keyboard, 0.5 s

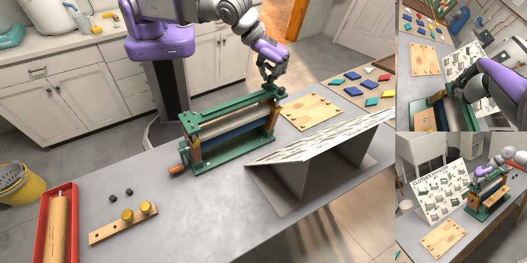R 206 333 496, 7 100 -3, 94 -8 -34, 7, tips 15 36 121, 24 63 123, 6 54 122, -8 29 64, -17 31 57. Base. Camera 586, -6 76 65, 100 7 0

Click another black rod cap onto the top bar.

> f3 x7 middle -1 1 0
